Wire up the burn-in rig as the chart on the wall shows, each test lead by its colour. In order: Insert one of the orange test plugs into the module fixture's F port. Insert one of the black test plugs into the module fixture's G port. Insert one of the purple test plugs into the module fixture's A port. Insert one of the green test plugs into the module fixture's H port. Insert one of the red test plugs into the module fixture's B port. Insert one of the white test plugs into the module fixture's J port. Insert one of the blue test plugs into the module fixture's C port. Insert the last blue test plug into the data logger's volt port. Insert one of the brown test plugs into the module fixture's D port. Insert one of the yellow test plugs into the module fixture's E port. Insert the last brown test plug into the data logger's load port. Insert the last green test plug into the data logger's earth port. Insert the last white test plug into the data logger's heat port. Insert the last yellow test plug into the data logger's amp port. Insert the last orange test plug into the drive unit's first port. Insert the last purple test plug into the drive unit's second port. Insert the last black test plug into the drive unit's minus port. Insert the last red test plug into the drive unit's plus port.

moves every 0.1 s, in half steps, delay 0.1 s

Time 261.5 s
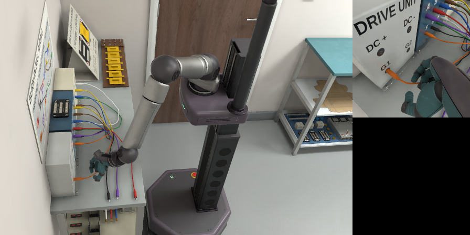C543 R449804476463586464449514585011t518529607i518565608m507544574r490540566l478540559e512680502

R548502496503448507500
R550502497501448506500
R549504499501448506500
R548508500504448505500
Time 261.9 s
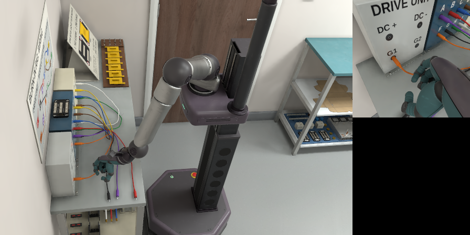C543 R455804474471585457429510570011t518529607i518565608m507544574r490540566l478540559e522678497

R547512497504448505500
R548512496504446505500
R547512495501446506500
R547514495501446506500
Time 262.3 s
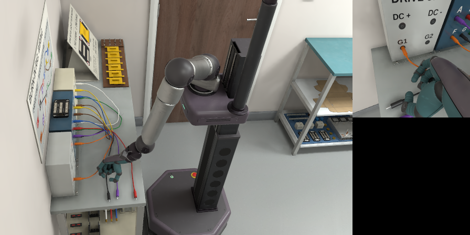C543 R463806474481586452412507547011t518529607i518565608m507544574r490540566l478540559e524677496

R548516493501446506500
R549520491501444506500
R546526492501444506500
R542534494499446504500
